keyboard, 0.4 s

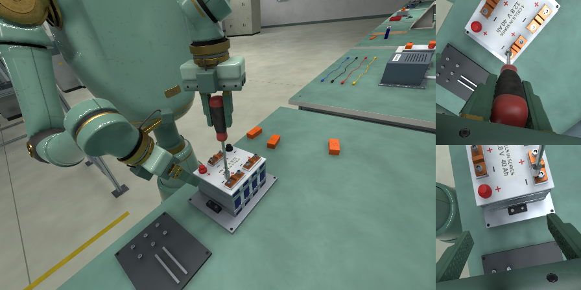R -138 304 347, 34 86 37, 73 0 -68, 94. L -26 192 372, -3 100 2, 96 3 -29, 30. Base. Camera 504, -9 57 82, 99 15 0

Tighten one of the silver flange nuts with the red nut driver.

L> a2 w1 q8 l1 x10
